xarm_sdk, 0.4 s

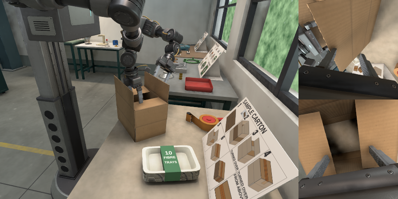R 407 -61 198, 10 9 -99, 66 -75 0, 110. L 518 64 260, -24 -71 -66, 77 28 -57, 64. Base. Camera 629 -845 589, -16 88 -45, 98 19 2
right.set_servo_cartesian([407.0, -60.6, 197.7, 180.0, -8.0, 41.4])
right.set_gripper_position(849)
left.set_servo_cartesian([518.0, 64.2, 260.3, -139.2, 28.7, 132.4])
left.set_gripper_position(492)
base.move(0.0, 0.0, 0.0)

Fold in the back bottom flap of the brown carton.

right.set_servo_cartesian([407.1, -61.1, 196.1, 180.0, -8.0, 41.4])
right.set_gripper_position(850)
left.set_servo_cartesian([492.7, 43.1, 234.9, -139.2, 28.7, 132.5])
